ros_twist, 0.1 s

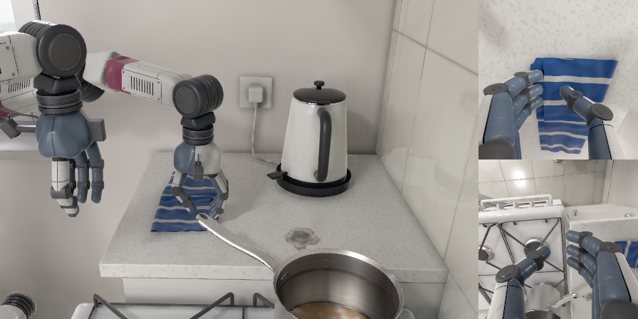R 575 -189 1063, 1 0 -100, 0 100 0, 22, tips 0 -21 145, 23 19 146, 0 19 146, -23 19 147. L 740 -2 942, -4 -1 -100, -100 -3 4, 25, tips 0 12 145, 23 -31 146, 0 -31 146, -23 -31 147. Camera 843 -807 1416, -2 91 -41, 100 2 0

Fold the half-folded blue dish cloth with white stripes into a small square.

right_twist: {linear: {x: 0.000, y: 0.000, z: 0.000}, angular: {x: 0.00, y: 0.00, z: 0.00}}
right_gripper: {position: 0.022}
right_thumb: {thumb_x: 0.000, thumb_y: 0.000, thumb_z: 0.000}
right_index: {index_x: 0.000, index_y: 0.000, index_z: 0.000}
right_middle: {middle_x: 0.000, middle_y: 0.000, middle_z: 0.000}
right_ring: {ring_x: 0.000, ring_y: 0.000, ring_z: 0.000}
left_twist: {linear: {x: -0.019, y: 0.000, z: 0.058}, angular: {x: 0.00, y: 0.00, z: 0.00}}
left_gripper: {position: 0.025}
left_thumb: {thumb_x: 0.000, thumb_y: 0.000, thumb_z: 0.000}
left_index: {index_x: 0.000, index_y: 0.000, index_z: 0.000}
left_middle: {middle_x: 0.000, middle_y: 0.000, middle_z: 0.000}
left_ring: {ring_x: 0.000, ring_y: 0.000, ring_z: 0.000}
